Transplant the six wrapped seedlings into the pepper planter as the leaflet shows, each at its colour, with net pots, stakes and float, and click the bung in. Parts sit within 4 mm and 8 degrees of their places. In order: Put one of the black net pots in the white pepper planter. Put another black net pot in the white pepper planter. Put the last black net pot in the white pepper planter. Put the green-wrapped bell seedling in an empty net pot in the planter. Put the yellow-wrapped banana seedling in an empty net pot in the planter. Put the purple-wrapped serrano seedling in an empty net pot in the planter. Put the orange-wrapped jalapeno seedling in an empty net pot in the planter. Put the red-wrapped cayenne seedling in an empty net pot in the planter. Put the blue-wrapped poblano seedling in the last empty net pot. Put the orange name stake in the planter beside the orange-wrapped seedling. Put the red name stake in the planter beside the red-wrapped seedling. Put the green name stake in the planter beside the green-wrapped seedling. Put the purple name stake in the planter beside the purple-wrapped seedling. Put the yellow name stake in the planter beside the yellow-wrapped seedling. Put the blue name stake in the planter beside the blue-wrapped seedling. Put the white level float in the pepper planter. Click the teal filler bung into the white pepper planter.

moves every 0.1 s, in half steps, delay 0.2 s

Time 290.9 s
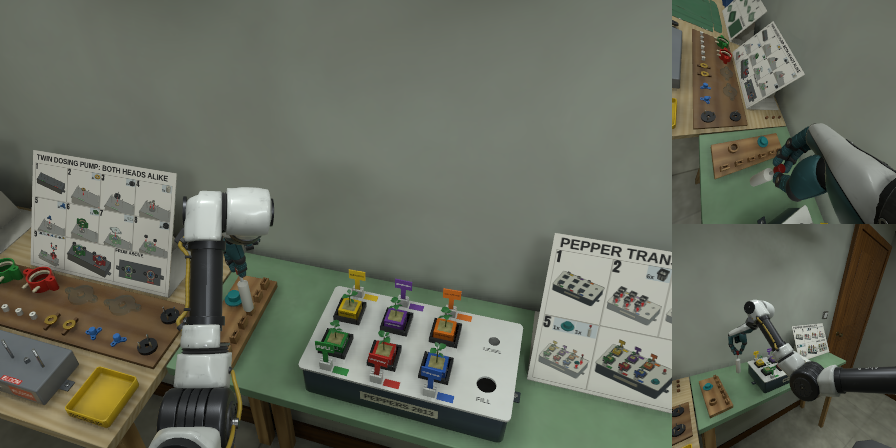C539 R451681446500600500457500591004t514535624i525555625m506554625r489543556l478542551e450677361

R607488450
R607490450
R605492449
R605494449
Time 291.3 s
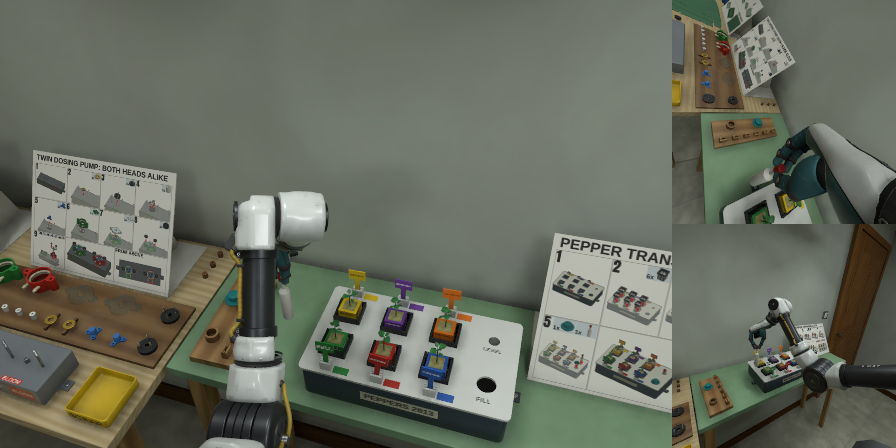C539 R472679436500600500457500590004t514535624i525555625m506554625r489543556l478542551e469679355

R608496449
R608496449
R608496449
R607496450500502500500
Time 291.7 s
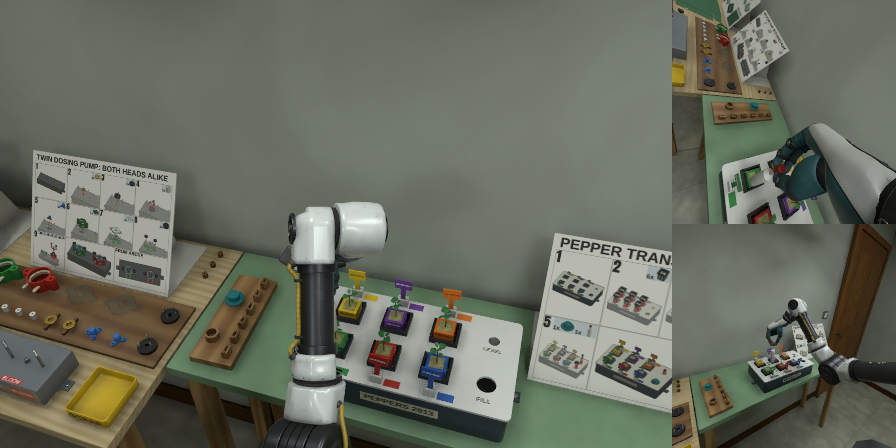C539 R491679428500600500457500590004t514535624i525555625m506554625r489543556l478542551e483678348

R608496449
R606496448
R605496449
R607496450
